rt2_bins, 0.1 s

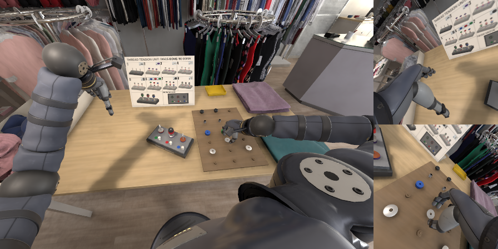R 349 -396 43, 0 0 -100, 97 -24 0, 37, tips 15 21 125, 24 73 126, 6 73 125, -10 40 66, -22 40 59. L 609 47 238, 0 0 -100, -100 0 0, 96, tips 15 12 123, 21 -106 124, 4 -106 125, -13 -107 122, -28 -104 102. Base. Camera 120 -38 544, 59 -32 -74, -47 -88 0

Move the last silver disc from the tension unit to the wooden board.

0 132 131 135 128 128 128 157 128 128 128 128 128 128 128 128 128 128 128 128 128 128 128 128 128 128 128 128 128 0 128 128 128 128 128 128 128 128 128 128 128 128 128 128 128 128 128 128
